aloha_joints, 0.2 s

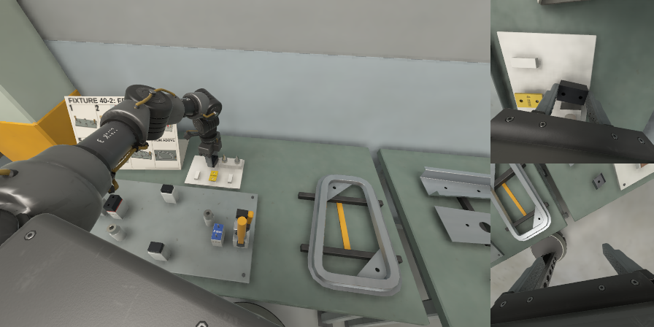R joints -6 128 10 130 -65 30 143, 343 -456 401, 0 0 -100, 0 -100 0, 110. L joints 77 25 -113 42 -61 13 26, 625 386 30, -1 0 -100, 100 7 -1, 50. Torso joints 827. Base. Head 22 50. Camera 122 29 718, 60 24 -77, 38 -93 0
[1.337, 0.441, -1.981, 0.726, -1.069, 0.222, 0.454, 0.45, -0.100, 2.240, 0.179, 2.272, -1.133, 0.522, 2.488, 1.00, 0.827, 0.000, 0.000, 0.000, 0.386, 0.871]

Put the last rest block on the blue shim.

[1.337, 0.440, -1.981, 0.725, -1.068, 0.223, 0.453, 0.36, -0.100, 2.241, 0.179, 2.272, -1.133, 0.522, 2.488, 1.00, 0.826, 0.000, 0.000, 0.000, 0.384, 0.871]
